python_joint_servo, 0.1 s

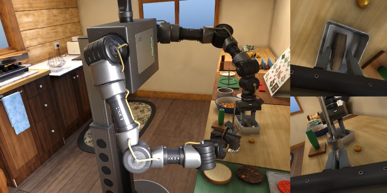R joints 18 16 -26 84 -48 6 -162, 529 -9 76, 34 93 -14, 94 -34 0, 5. L joints 87 18 -126 75 -43 8 -99, 597 167 28, 6 -18 -98, -95 -33 0, 36. Torso joints 830. Base. Camera 493 -923 632, -35 85 -39, 93 35 -7
right.servo_j([0.314, 0.281, -0.450, 1.471, -0.841, 0.096, -2.834])
right.gripper.move(0.005)
left.servo_j([1.525, 0.311, -2.195, 1.310, -0.754, 0.146, -1.735])
left.gripper.move(0.036)
torso.move(0.830)
base.move(0.000, 0.000, 0.000)

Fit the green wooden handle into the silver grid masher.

right.servo_j([0.314, 0.281, -0.450, 1.473, -0.841, 0.095, -2.834])
right.gripper.move(0.000)
left.servo_j([1.553, 0.326, -2.188, 1.346, -0.770, 0.145, -1.723])
